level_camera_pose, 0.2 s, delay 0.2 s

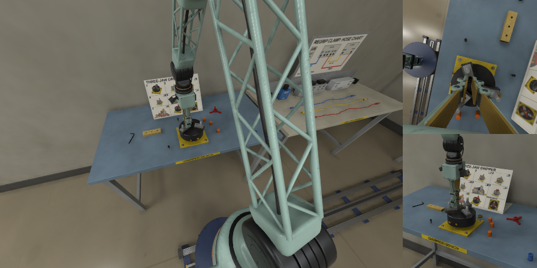R -90 599 630, 0 100 1, -37 -1 93, 12. Camera 745, 0 74 67, 100 0 0
R477650408500600501463499593012

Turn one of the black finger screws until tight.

R478650407500600500502500600027
